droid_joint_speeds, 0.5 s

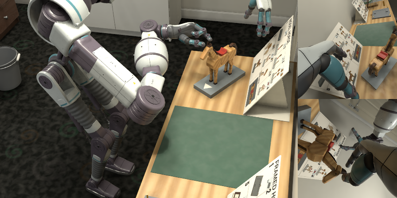R joints 84 15 -98 131 -38 -101 -2, 554 130 257, 92 -39 -1, 39 91 13, 12, tips 21 35 154, 23 80 155, 9 55 81. L joints 78 57 -37 94 94 -83 -17, 715 336 249, -21 -10 -97, -66 75 6, 119, tips 21 14 152, 30 -130 154, 6 -130 154. Torso joints 466. Camera 1038 -1330 1290, -35 66 -66, 91 41 -7

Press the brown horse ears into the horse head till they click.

[-0.44, -0.21, 0.20, 0.08, -0.32, 0.01, -0.49, 0.71, -0.001, -0.024, 0.000, -0.003, 0.023, 0.000, 0.000, -0.001, 0.010, 0.00, 0.00, 0.00, 0.00, 0.00, 0.00, 0.00, 0.00, 0.000, 0.000, 0.000, 0.000, 0.000, 0.000, 0.000, 0.000, 0.000, -0.001]
